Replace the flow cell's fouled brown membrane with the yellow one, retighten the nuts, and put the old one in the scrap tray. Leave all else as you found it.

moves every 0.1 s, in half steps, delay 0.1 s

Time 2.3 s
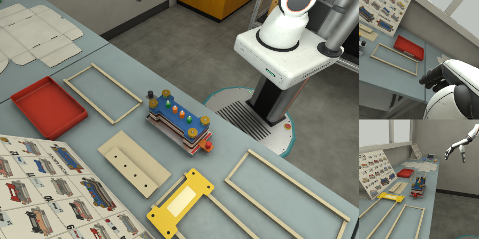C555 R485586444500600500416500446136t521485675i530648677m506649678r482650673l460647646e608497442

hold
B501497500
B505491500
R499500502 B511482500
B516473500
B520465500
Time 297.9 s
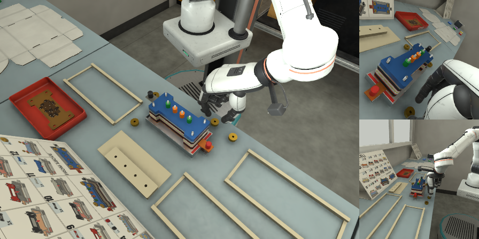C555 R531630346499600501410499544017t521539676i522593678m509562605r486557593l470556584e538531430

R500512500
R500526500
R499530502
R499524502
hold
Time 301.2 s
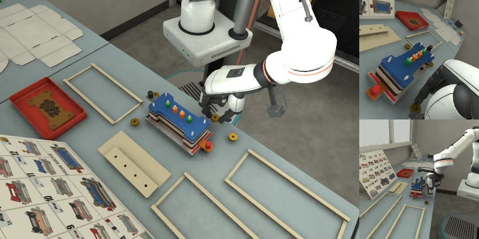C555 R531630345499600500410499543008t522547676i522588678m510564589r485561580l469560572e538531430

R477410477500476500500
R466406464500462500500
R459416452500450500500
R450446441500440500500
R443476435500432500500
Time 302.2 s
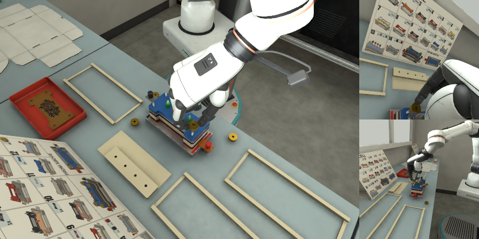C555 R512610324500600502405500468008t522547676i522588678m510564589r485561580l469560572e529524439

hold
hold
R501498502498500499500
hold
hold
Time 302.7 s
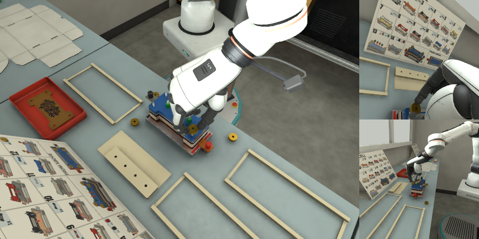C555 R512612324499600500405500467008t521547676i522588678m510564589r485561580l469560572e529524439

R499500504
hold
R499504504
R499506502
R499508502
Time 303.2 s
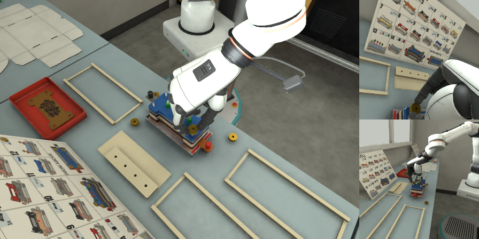C555 R512613324500600500405500467008t521547676i522588678m510564589r485561580l469560572e529523439

R499508502
R499508502
R499506502
R499506502
R499506502
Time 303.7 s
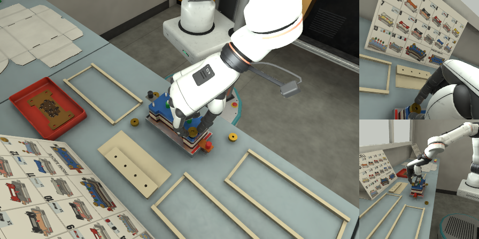C555 R512616324499600500405500467008t521547676i522588678m510564589r485561580l469560572e529524438

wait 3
Rt501506499i501495499
Rt501500500i500499500
Rt500499500i500501500
Rt500498500i500502500
Rt500498500i500502500
Rt500497500i500503500
Rt500495500i499504500m500498504r500497504l501497503
Rm500499505r501496505l500498504
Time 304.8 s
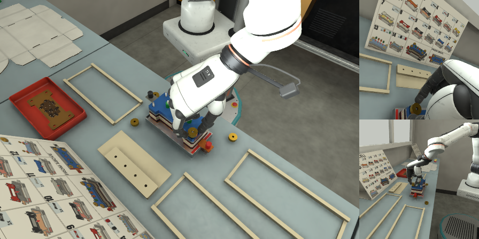C555 R512617324499600500405500467013t521543677i522591678m510564589r485561580l469560572e529524438

Rm499498510r500497510l501497508
Ri500501500m499500507r500499507l501500505
Rr500499505l501500503
Rm500500503r500500503l501500502
R501490502m500500503r500500503l500500502
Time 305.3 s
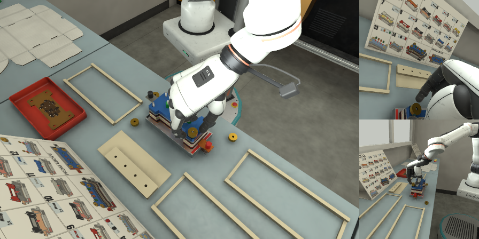C555 R512617324500600500405500467018t521539676i522595678m509562599r486557590l469557580e529524438

R501476502t501499500m500500503r500500503l500500502
R497464503500498500500m500500503r500500502l500500502
R492456506500494500500m500500503
R478458513500482500500m500500503
R457470521500464500500l501499501
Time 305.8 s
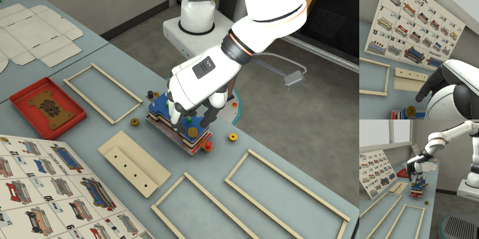C555 R511610324499600500406499465019t521538676i522595678m509561604r486557594l469556583e528522440

R438484531501448498500
R425494538499436498500
R427498538498436499500
R439500533498448499500
R446502529498454499500
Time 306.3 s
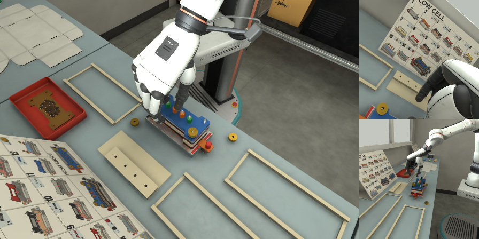C555 R495606332500600501434501425019t522538676i522595678m509561605r486557594l470556584e520514459

R449502526498458499500
R454502525498464499500
R459504522499466498500
R459506522499466498500
R459520522498468499500
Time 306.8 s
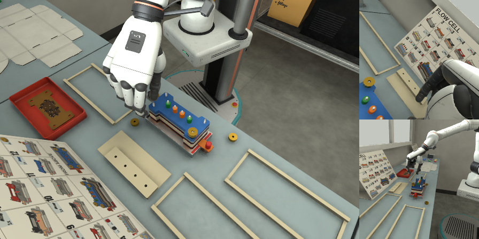C555 R482607338500600501468501405019t522538676i522595678m509561605r486557594l470556584e516512465

R461546522498468499500
R463566521499468498500
R466574518499472498500
R468578518500474500500
R480564513500482500500
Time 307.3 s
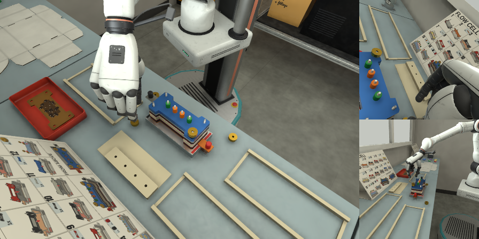C555 R472620343500600500498500400019t522538676i522595678m509561605r486557594l470556584e510514461

R492540508498492499500
R496516505
R499502504500500500500
hold
hold
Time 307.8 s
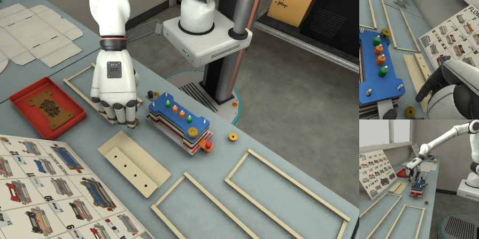C555 R469630345500600500507500400019t522538676i522595678m509561605r486557594l470555584e505516456

hold
hold
hold
R501496502
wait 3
R501512502
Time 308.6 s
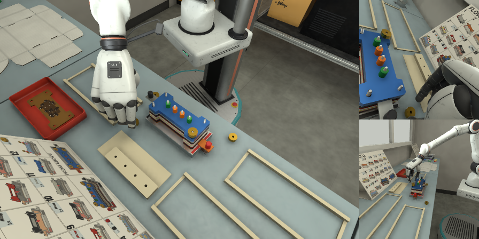C555 R469630345500600500507500400019t522538676i522595678m509561605r486557594l470555584e506516457

R499524502
R499528502
R499524504
R499514504
hold
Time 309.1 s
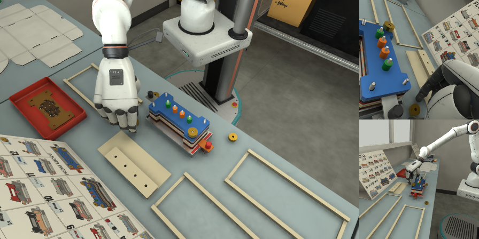C555 R469636345500600500507500400019t522538676i522595678m509561605r486557594l470555584e504518454

hold
Rt500502500i500498500
Rt500508500i500492500
Rt500511500i501488500
Rt500504500i500494500
Rt500503499i500496498m500500499r500500499l500500499
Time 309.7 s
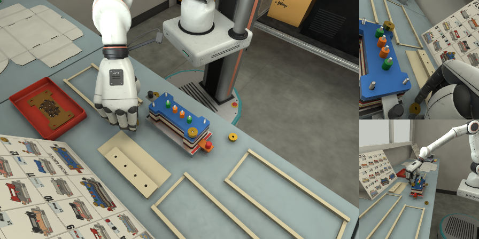C555 R469636345500600500507500400009t522545677i522589679m509561605r486557594l470555584e504518454

Rt501507498i501492497m500500496r500500496l500501497
Rt501512496i502488496m500499495l501501496
R501498502i502489497m500500495r500500496l501501496
Rm500500495r500500496l501501497
R501496502m500500495r500500496l501501497
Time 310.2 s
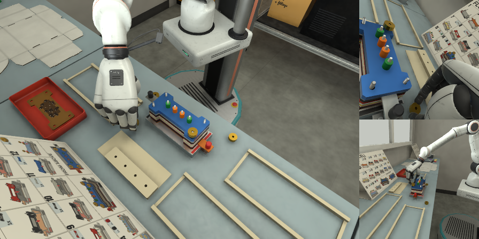C555 R469637345500600500507500400007t522546676i522587678m509562600r486557589l470557580e504518454

R501494502m500500496r500501496l500501497
R501488502m500500496r500501496l500501497
R499484502m500500496r500501496l500501497
R499480502m500500496r500501496l500501497
R499482502m500501496l500501497
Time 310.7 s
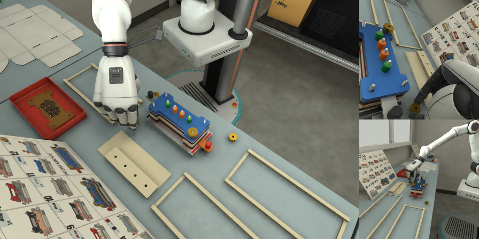C555 R469634345500600500507500400007t522546676i522588678m510562593r486558583l470559575e505517455

R499484502r499502498
R499488502
Rm500501499r499502499
hold
hold
R505482504
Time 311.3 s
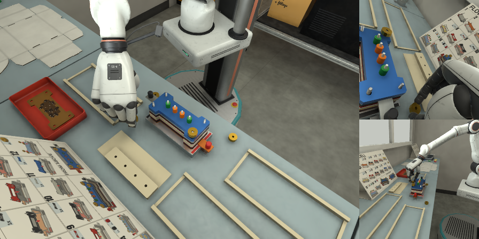C555 R469632345500600500507500400008t522546676i522588678m510564589r486560580l469559572e505517456

R514464504500504500500
R531438508500514500500
R548424513500522500500
R558420514499526502500
R557432511499526502500
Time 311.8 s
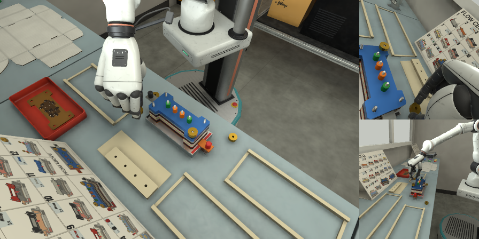C555 R475620346501600500497500400008t522546676i522588678m510564589r486560580l469559572e512513464

R543462510500520500500
R525492507502512501500
R510504503
hold
R499498502501500498500
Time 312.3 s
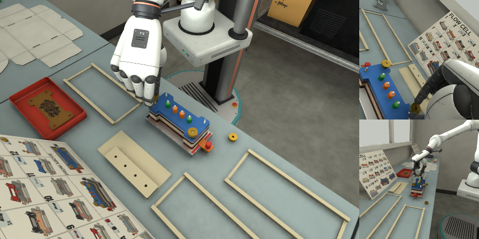C555 R485612348499600500481500402008t522546676i522588678m510564589r486560580l469559572e518511472

hold
hold
R499498504
R499500504
R499504504
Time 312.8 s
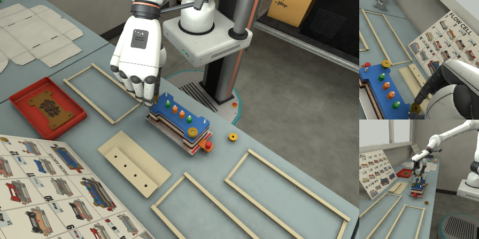C555 R485612348500600500481500402008t522546676i522588678m510564589r486560580l469559572e517511472

R499508504
R499508504
R501508502
R501508502
R501508502
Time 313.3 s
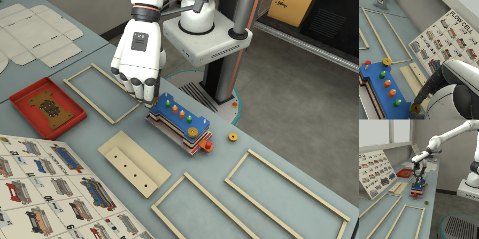C555 R485614348500600500481500402008t522546676i522588678m510564589r486560580l469559572e517511472

R499508502
R499506502
hold
R499500504
hold
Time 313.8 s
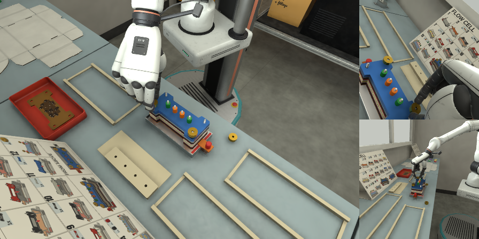C555 R484616348500600500481500402008t521546676i522588678m510564589r486560580l469559572e517511471

hold
Rt501508499i501492498r500501499
Rt500503499i500497499
Rt500499500i500501500r500499500
R499498502i500501500r500499500
Rt500498500i500501500
Rt500498500i500502500
Rt500496500i500503500
Rt500497500
Rt500497500i499502500m500499507r500499506l501498505
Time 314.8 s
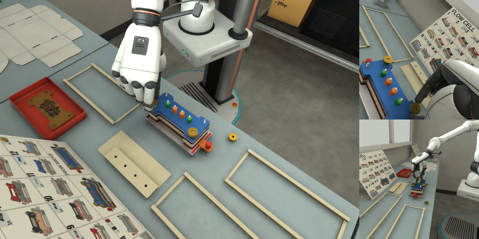C555 R484616348500600500481500402014t521542676i522592678m510564589r486559580l469559572e517511471

Rt500498500i499502500m499499508r500499505l500498504
Rt500498501m499498511r500498510l501497508
Rt500498501m499500506l500499505
R501494502m500502505r500499506l500500504
R501482502m500500503r500500503l500500502
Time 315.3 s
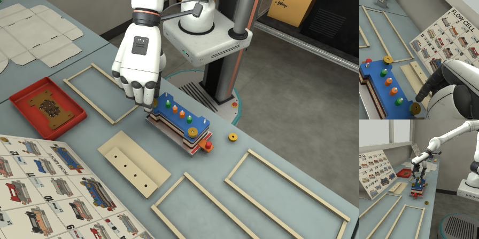C555 R484616348500600500481500402019t521538677i521595678m509562600r486557590l469556581e517511471

R502468501m500500503r500500503l501499503
R511456499500498500500m500500503l501499503
R526452497500490500500m500500503
R559462487500478500500
R591482477500466500500
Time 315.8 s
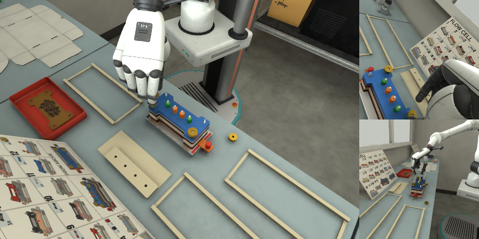C555 R489607347500600500487500401019t521538677i521595678m509562605r486557594l470555584e518510474

R611494472500458500500
R620500471501454498500
R620510471499454498500
R618524472499454498500
R604550475499460496500
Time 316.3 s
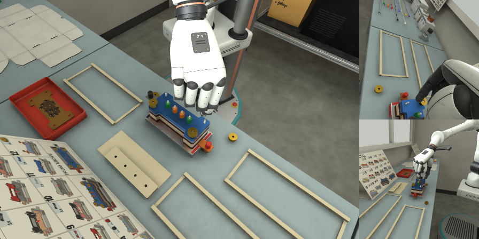C555 R520607338498600500527500404019t521538677i521595678m509561605r486557594l470555584e520511468

R589574479499466496500
R573582483499470496500
R564578486499476496500
R541560493497484495500
R521538498497492497500
